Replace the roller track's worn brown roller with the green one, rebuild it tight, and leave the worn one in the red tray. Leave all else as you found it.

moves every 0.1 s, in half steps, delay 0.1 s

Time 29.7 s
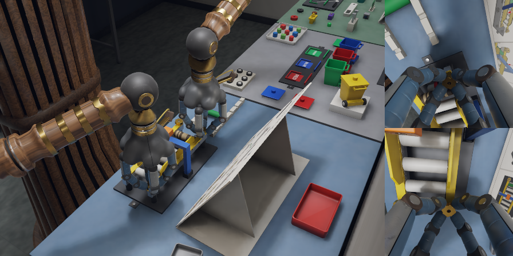C539 R470687426500600499557499418019t500481678i519501678m498519678r480498678e377625379 L504687480499600500599501513019t500520679i519499679m499481679r480500679e555572559

R498498500502390500500r517503491 L498498500500392498500i482502490
R498498500502390502500e550414424 L498498500500392500500
R498498500502390502500 L498498500500392500500
R498498500502390500500i483496490m504483490r516503491 L498498500500392498500e457576538
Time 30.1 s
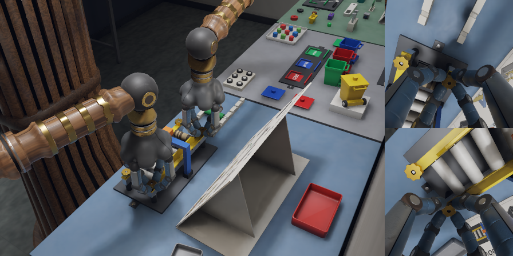C539 R470687426500600499597500477019t500481678i520501678m498519679r481499678e388607363 L504687480499600500564500576019t500520679i519499679m499481679r480501679e547591571

R498498500502390500500 L498498502500392498500
R498498500500390500500 L498498502500392500500
R498498500500390500500 L498498502500392500500m503517490r517499490
R498498500500390500500e565412471 L496498503500394498500
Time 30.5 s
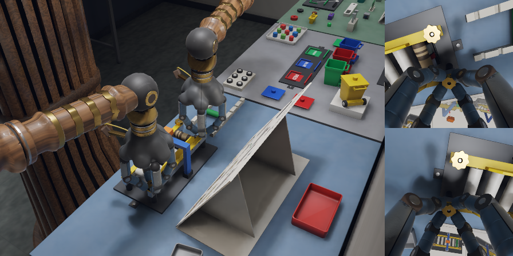C539 R470687426500600499575500566019t500481678i520501678m499520678r481499678e400589354 L504687480499600500476500597019t500520679i519499679m499481679r480500678e534608580

R498498500500392502500 L496498503502394498500
R498498500500392502500 L496498501502392500500
R498498500502390500500 L496498501500392500500e416572506
R498498500502390500500 L496498501500392498500
